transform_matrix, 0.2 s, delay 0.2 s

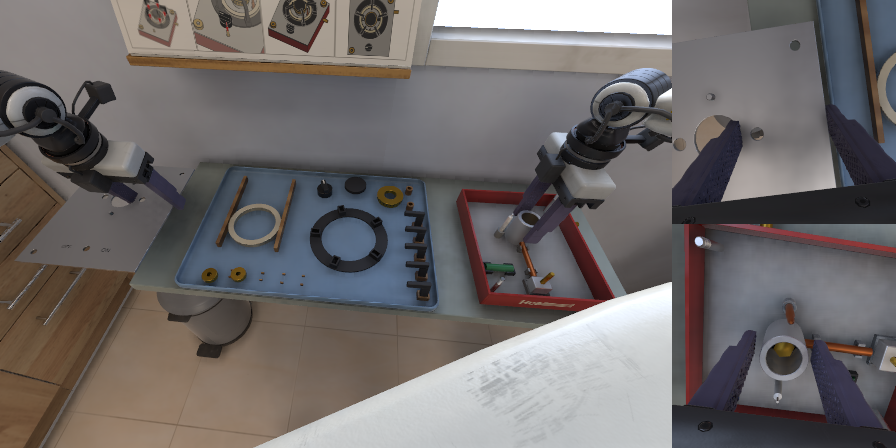R 351 -503 59, 0 0 -100, -91 42 0, 56. L 632 169 89, 28 -13 -95, -43 -90 0, 81. Base. Head -20 52. Camera 141 -26 518, 58 -21 -79, -34 -94 0
right matrix: -0.419 -0.908 -0.001 0.351 -0.908 0.419 -0.001 -0.503 0.002 0.001 -1.000 0.059; gripper: 0.056
left matrix: 0.857 -0.435 0.277 0.632 -0.414 -0.900 -0.134 0.169 0.308 0.001 -0.951 0.089; gripper: 0.081
base: 0.000 0.000 0.000
head: -0.350 0.906

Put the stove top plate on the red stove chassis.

right matrix: -0.419 -0.908 0.000 0.350 -0.908 0.419 0.000 -0.502 0.000 0.000 -1.000 0.088
left matrix: 0.856 -0.435 0.278 0.632 -0.416 -0.900 -0.126 0.169 0.305 -0.008 -0.952 0.091; gripper: 0.071
head: -0.349 0.904
